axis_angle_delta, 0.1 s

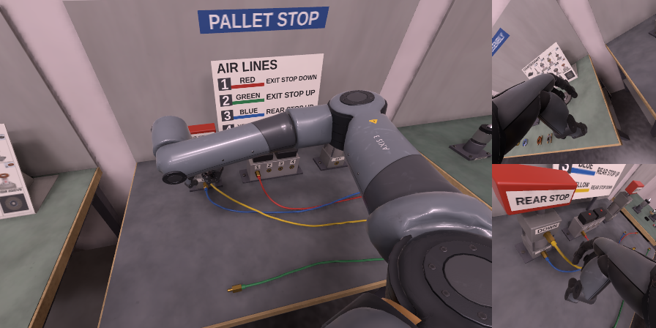R 569 -130 155, 8 22 -97, 18 -96 -21, 16, tips 17 24 108, 26 69 109, 6 44 75, -13 40 67. L 439 373 288, 0 0 -100, -100 0 0, 38, tips 17 -9 123, 27 -84 125, 6 -44 75, -13 -40 67. Base. Head -28 42. Camera 124 -39 619, 66 -35 -67, -47 -88 0

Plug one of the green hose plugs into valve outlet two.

right position: -1.7 0.3 -0.5; rotation: -0.21 -0.27 0.94 9.0; gripper: 1.6; thumb: 0.0 0.0 0.0; index: 0.0 0.0 0.0; middle: 0.0 0.0 0.0; ring: 0.0 0.0 0.0
left position: 0.0 0.0 0.0; gripper: 3.8; thumb: 0.0 0.0 0.0; index: 0.0 0.0 0.0; middle: 0.0 0.0 0.0; ring: 0.0 0.0 0.0
base: 0.0 0.0 0.0
head: 0.1 0.0
